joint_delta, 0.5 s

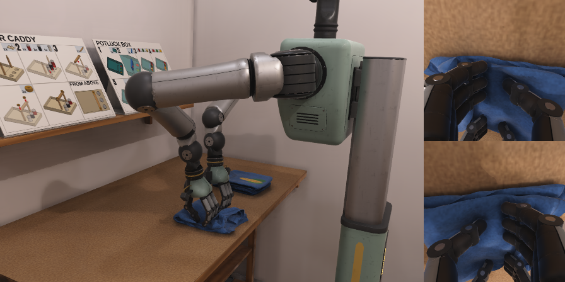R joints 85 14 -119 104 -56 -4 -3, 376 -9 832, -14 12 -98, -99 -2 14, 19, tips 0 -19 145, 23 17 146, 0 18 146, -23 18 147. L joints 83 30 -117 111 -58 -7 -13, 374 97 829, -15 -12 -98, 99 -2 -15, 19, tips 0 20 144, 23 -18 147, 0 -17 146, -23 -17 146. Torso joints 804. Base. Camera -195 1138 1363, 45 -86 -22, -88 -47 4

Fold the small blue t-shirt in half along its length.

R496502497526503466516514t500490500i500508500m500506500r500506500 L497504493525509465518519t500514501i500492500m500493500r500493500 T501 B500500500
